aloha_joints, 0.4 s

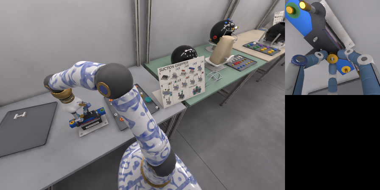R joints -16 28 21 89 -10 65 -73, 479 254 119, 0 0 -100, -38 93 0, 24, tips 0 -20 147, 19 9 147, -16 10 147. Torso joints 513. Base. Head -30 47. Camera 9 111 657, 59 -34 -73, -50 -87 0
[-0.282, 0.484, 0.362, 1.558, -0.182, 1.131, -1.274, 0.17, 0.000, -0.020, 0.147, 0.019, 0.009, 0.147, -0.016, 0.010, 0.147, 0.513, 0.000, 0.000, 0.000, -0.524, 0.819]

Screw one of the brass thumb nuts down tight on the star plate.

[-0.178, 0.509, 0.509, 1.550, -0.261, 1.151, -2.091, 0.20, 0.000, -0.022, 0.146, 0.019, 0.011, 0.147, -0.019, 0.011, 0.147, 0.512, 0.000, 0.000, 0.000, -0.524, 0.819]
